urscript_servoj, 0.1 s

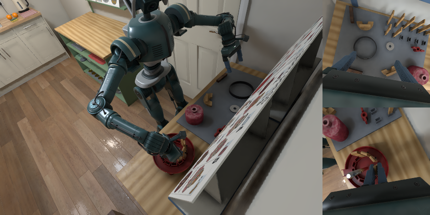R joints 69 64 -69 76 104 -80 -66, 516 -384 999, 11 40 -91, 96 -27 0, 9. L joints 65 50 -57 123 60 -98 60, 462 200 1064, 42 -1 -91, -3 -100 0, 110. Torso joints 461. Base. Camera 758 -596 1701, -52 38 -76, 73 67 -16
servoj([1.2118, 1.1256, -1.2031, 1.3284, 1.8068, -1.3920, -1.1563]) # right
rq_move(234) # right
servoj([1.1261, 0.8763, -0.9939, 2.1493, 1.0538, -1.7037, 1.0437]) # left
rq_move(0) # left
set_torso([0.461])
set_base([0.000, 0.000, 0.0000])

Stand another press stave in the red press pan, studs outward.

servoj([1.1864, 1.1205, -1.2064, 1.3206, 1.8025, -1.3676, -1.1723]) # right
rq_move(254) # right
set_base([0.000, 0.000, 0.0001])
